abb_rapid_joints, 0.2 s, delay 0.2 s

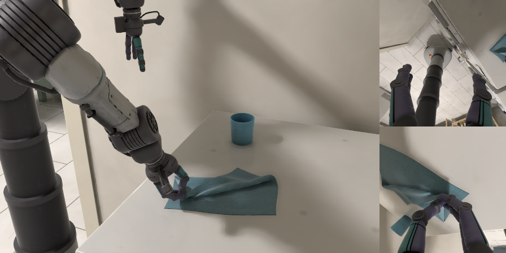R joints 100 81 26 110 32 18 73, 267 -328 25, 43 14 -89, -90 7 -43, 0, tips 0 -3 97, 8 0 96, -8 4 98. L joints 106 1 74 97 104 73 2, 271 -52 195, 0 0 -100, 0 -100 0, 83, tips 0 50 96, 8 -49 97, -8 -49 97. Torso joints 436. Camera 83 -926 456, 30 85 -43, 94 -35 -4
T_ROB_R: MoveAbsJ [100.2,80.6,26.1,110.3,32.0,17.5,73.3], vmax, fine, tool0;
T_ROB_R: g_MoveTo 0.0;
T_ROB_R: Set_thumb [0.0,-2.5,96.7];
T_ROB_R: Set_index [7.6,0.2,95.7];
T_ROB_R: Set_middle [-7.6,4.3,98.4];
T_ROB_L: MoveAbsJ [105.9,0.6,73.7,96.9,104.5,72.7,2.0], vmax, fine, tool0;
T_ROB_L: g_MoveTo 83.2;
T_ROB_L: Set_thumb [0.0,50.0,96.0];
T_ROB_L: Set_index [7.6,-49.3,96.7];
T_ROB_L: Set_middle [-7.6,-49.3,96.7];
Set_torso [436.1];

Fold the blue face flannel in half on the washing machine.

T_ROB_R: MoveAbsJ [95.8,80.2,29.2,109.1,27.7,16.6,77.3], vmax, fine, tool0;
T_ROB_R: g_MoveTo 0.2;
T_ROB_R: Set_thumb [0.0,5.4,92.8];
T_ROB_R: Set_index [7.6,-3.9,94.7];
T_ROB_R: Set_middle [-7.6,-3.9,94.7];
